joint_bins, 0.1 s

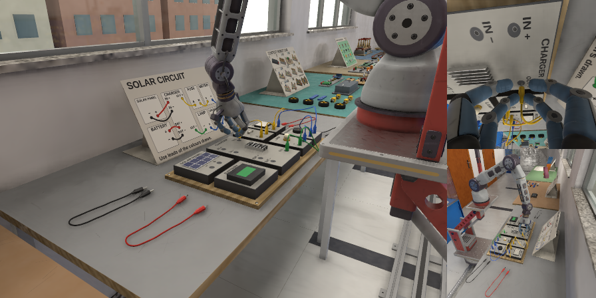R joints 8 54 110 121 -26 -128, 682 -163 77, -2 -38 -92, 100 -7 1, 22, tips 18 -20 131, 18 18 128, -18 11 147, -18 -11 147. Torso joints 561. Base. Camera 128 772 451, 51 -78 -37, -84 -54 -1

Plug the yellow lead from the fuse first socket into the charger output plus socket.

128 129 128 127 128 129 45 128 128 128 128 128 128 128 128 128 128 128 128 128 128 128 128
